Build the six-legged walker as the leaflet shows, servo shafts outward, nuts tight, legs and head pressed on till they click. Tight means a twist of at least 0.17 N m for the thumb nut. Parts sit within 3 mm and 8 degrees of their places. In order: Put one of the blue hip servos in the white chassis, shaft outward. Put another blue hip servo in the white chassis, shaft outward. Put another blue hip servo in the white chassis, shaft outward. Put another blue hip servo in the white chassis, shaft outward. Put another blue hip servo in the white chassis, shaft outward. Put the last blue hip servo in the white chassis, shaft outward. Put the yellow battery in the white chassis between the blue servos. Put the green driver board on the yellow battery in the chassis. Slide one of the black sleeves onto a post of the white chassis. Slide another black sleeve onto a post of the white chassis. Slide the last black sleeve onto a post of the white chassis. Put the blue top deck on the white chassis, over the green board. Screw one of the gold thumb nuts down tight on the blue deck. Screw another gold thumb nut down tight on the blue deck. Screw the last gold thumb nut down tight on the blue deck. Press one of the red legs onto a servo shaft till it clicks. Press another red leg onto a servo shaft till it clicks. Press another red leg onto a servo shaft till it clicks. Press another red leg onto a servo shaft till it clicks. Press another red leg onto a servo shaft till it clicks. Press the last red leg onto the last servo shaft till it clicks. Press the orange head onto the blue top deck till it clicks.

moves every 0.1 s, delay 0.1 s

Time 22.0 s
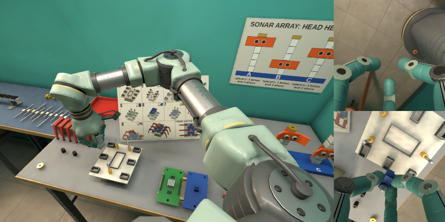C539 R437613345503600509477509403008t500483647i507507645m493507645e504547353 L390578227500600500568500573030t500523647i520489647m480489647e373536161 E453538

hold
hold
hold
R501511500502499502500
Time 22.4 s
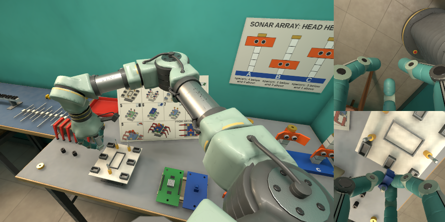C539 R436614345502600509476509403008t500483647i507507645m493507645e504547353 L390578227500600500568500573030t500523647i520489647m480489647e372536161 E453538

R501523500502499503500
R502530500
R502527500
R502517500501500501500
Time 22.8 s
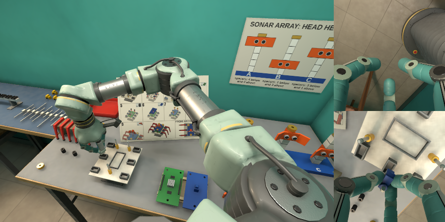C539 R436622345500599511477510403008t500483647i507507645m493507645e505552354 L390578227500600500568500573030t500523647i520489647m480489647e372536161 E453538

R501508500
hold
hold
hold
hold
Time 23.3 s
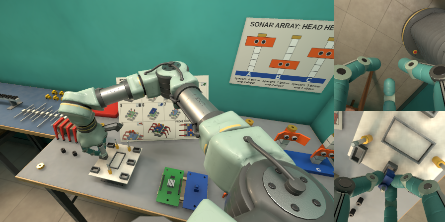C539 R436625345499599511477511403008t500483647i507507645m493507645e505554354 L390578227500600500568500573030t500523647i520489647m480489647e372536161 E453538

hold
R501502500
R501504499
R502506499499500500500
R502506499
R502506500
